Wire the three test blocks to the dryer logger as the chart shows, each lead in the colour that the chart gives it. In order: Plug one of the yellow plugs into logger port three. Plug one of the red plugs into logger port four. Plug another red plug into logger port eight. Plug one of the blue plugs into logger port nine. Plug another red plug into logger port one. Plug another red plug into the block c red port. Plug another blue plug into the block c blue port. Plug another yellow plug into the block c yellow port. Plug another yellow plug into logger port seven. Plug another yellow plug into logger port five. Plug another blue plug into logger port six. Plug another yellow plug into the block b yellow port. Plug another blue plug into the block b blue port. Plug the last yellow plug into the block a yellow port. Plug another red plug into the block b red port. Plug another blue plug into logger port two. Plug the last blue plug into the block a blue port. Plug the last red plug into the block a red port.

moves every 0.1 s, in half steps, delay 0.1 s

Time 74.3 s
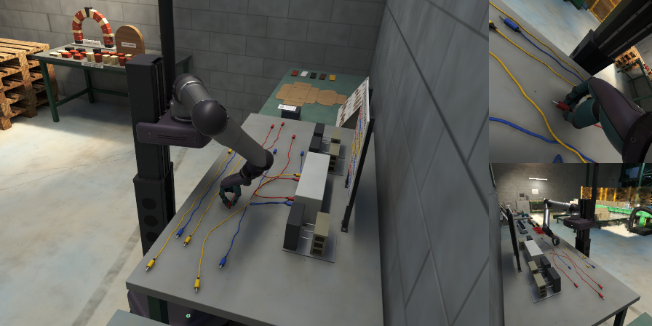C530 R498710532499600500404499528008t515533624i524557625m507554624r490540563l479539557e483599480

R497478501l501500498
R499466502r500500497l500500498
R501456504500496500500r500500497l500500498
R505446510500490500500
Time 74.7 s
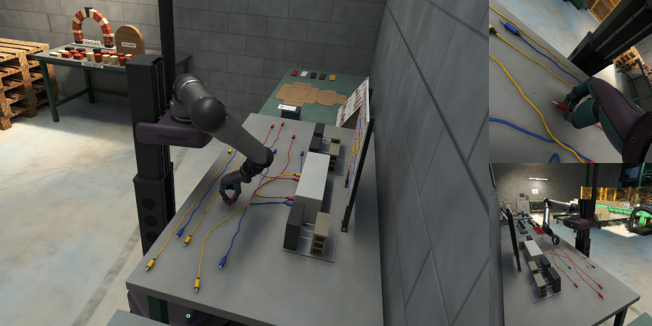C530 R498705532499600500404500527008t515533624i524556626m506554625r490540560l479539554e482595480

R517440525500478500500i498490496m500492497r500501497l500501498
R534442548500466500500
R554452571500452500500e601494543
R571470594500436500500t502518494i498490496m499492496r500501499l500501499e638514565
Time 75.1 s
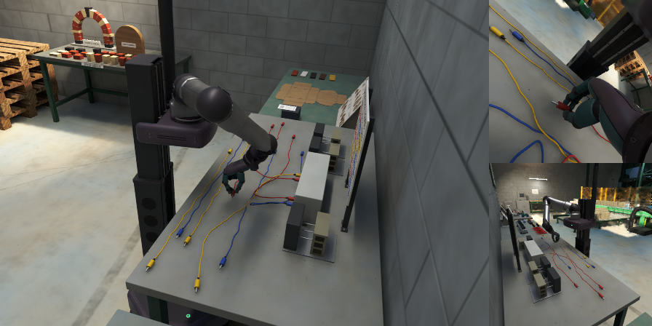C530 R502696537500600500401500514008t515533624i524556626m507554625r490541557l479540552e486590482

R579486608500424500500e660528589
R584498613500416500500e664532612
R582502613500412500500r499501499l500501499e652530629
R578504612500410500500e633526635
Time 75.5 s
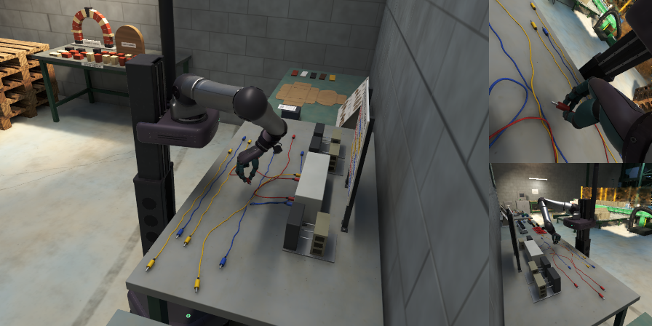C530 R517694557499600500407499463007t514533624i524555626m507554625r490542557l478541551e517595501

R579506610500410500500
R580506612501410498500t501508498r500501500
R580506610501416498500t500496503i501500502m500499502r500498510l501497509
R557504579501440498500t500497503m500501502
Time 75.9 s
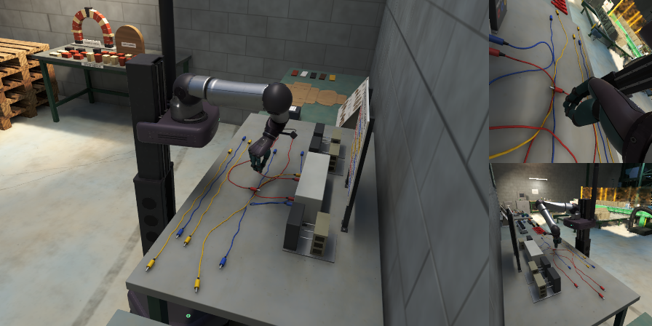C530 R531695576499600500439499421000t515542622i523551624m506550624r490542558l478541552e535598526

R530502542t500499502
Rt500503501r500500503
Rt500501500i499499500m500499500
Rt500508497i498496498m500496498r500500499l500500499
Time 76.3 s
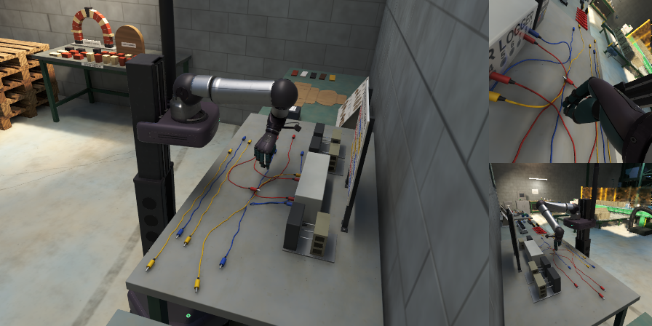C530 R535696581500600500450499414000t515540625i524551626m506551625r490540566l479539560e538599533

R496500494500500500500t501509497i498495498r500500498l500500498
R486504480t500502498i500502499m500502499
R474508459499498497500t500491500i501510500m500512500r500500501l501500500
R459514435496492492500t500486501i502516501m501516501
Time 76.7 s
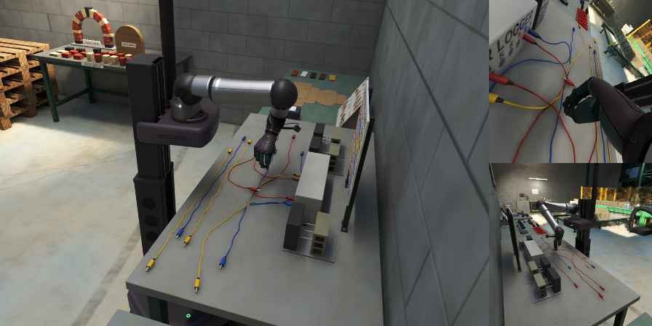C530 R534696578500600499450499413000t515541623i524553625m506553624r490540565l478539558e537598531

R448518418494486485500t500486501i500514500m500514501l500500501
R443520415490480480500l500500501e483484464
R443520419491478478500e486490474
R452516431493484485500e487494476
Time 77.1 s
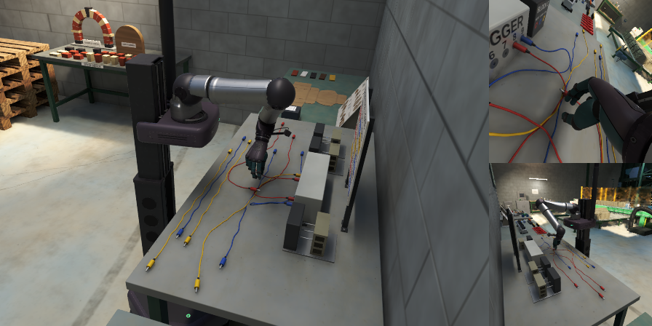C530 R525700564510599495459500409024t515527624i524566625m506567625r490540566l479539560e534595525

R463512447e488492475
R478506467e491498484
hold
hold
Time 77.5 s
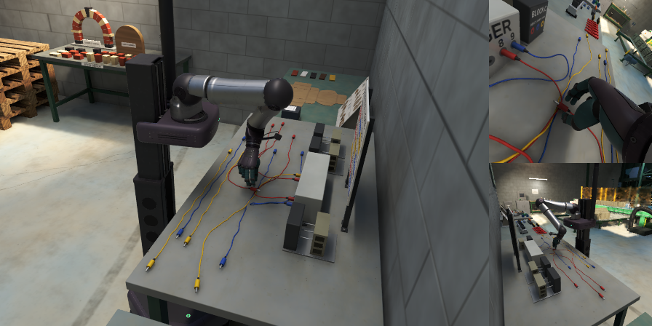C530 R521701558514599494463500407025t515527624i524567625m506567625r490540566l479539560e533595522

hold
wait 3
R493506495503508503500
R489514494504514506500
R487522494504514506500
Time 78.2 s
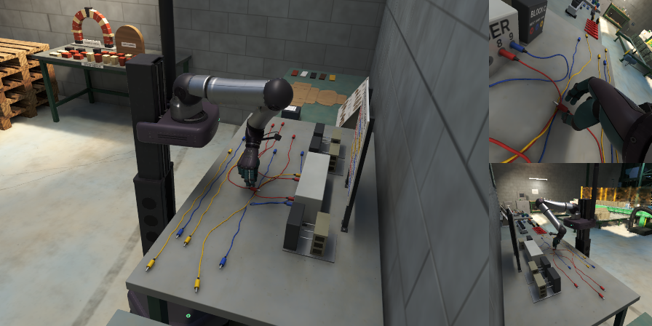C530 R521702557513599494462500408025t515527624i524567625m506567625r490540566l479539560e532595522

R491524495
R492526497
R496524499
R498520499
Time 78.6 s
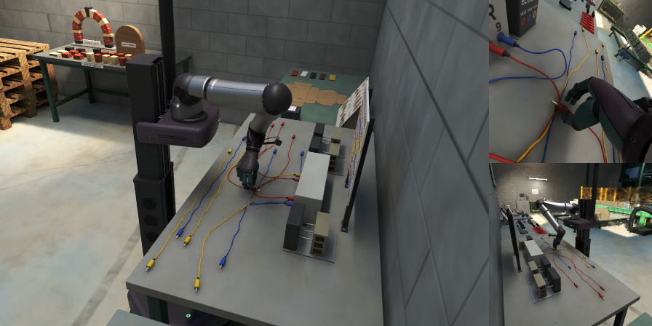C530 R519706557510599495456500410025t515527624i524567625m506567625r490540566l479539560e532599520

R498514499
hold
hold
R498500499
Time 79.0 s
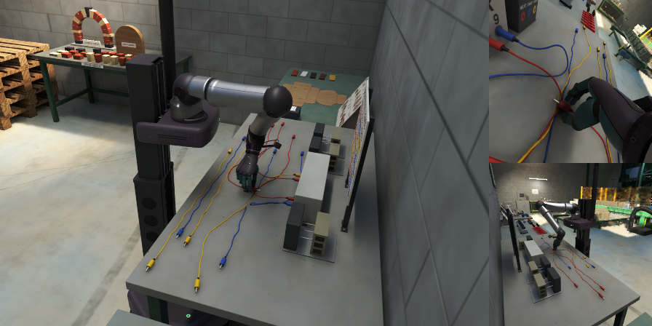C530 R519709557510599495456501410025t515527624i524567625m506567625r490540566l479539560e533600520

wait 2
Rt500505500i500496500m500495500
hold
Rt500505500m500495500
Rt500504500i500496500m500495500
